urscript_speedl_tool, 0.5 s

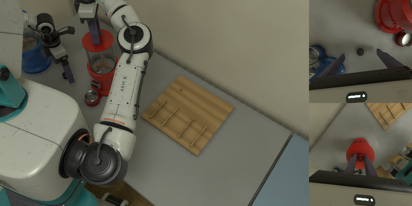R -212 722 776, 0 100 0, -1 0 -100, 30. L -402 951 815, 0 100 0, 59 0 -80, 128. Base. Camera 996, 0 83 56, 100 0 0

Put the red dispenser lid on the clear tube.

speedl(in_tool([0.000, 0.000, 0.012, 0.00, 0.00, 0.00]), a=5) # right
rq_move(255) # right
speedl(in_tool([0.000, 0.000, 0.000, 0.00, 0.00, 0.00]), a=5) # left
rq_move(0) # left
set_base([0.000, 0.000, 0.000])
